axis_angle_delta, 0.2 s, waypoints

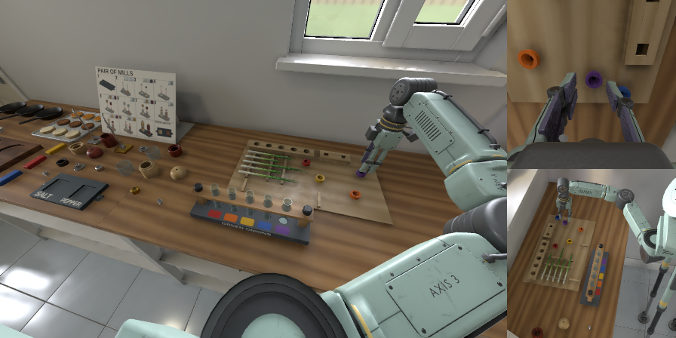R 773 -257 77, -1 1 -100, 100 0 -1, 44. Base. Camera 235 20 499, 68 18 -71, 25 -97 0

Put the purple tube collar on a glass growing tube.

position: 0.4 -0.3 -0.3; rotation: -0.72 -0.69 0.01 0.8
base: 0.0 0.0 0.0
